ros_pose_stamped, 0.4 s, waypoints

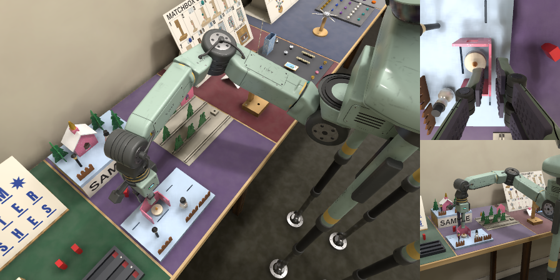R 605 371 85, 0 0 -100, 98 -20 0, 14. Base. Camera 305 590 827, 25 -52 -82, -90 -44 0
pose: {position: {x: 0.6055, y: 0.3713, z: 0.0848}, orientation: {x: -0.776, y: -0.631, z: 0.001, w: 0.001}}
gripper: {position: 0.0140}
base: {forward: 0.0000, left: 0.0000, turn_left: 0.000}

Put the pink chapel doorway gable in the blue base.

pose: {position: {x: 0.6143, y: 0.3534, z: 0.1448}, orientation: {x: -0.775, y: -0.632, z: 0.000, w: -0.001}}
base: {forward: -0.0001, left: -0.0001, turn_left: 0.000}
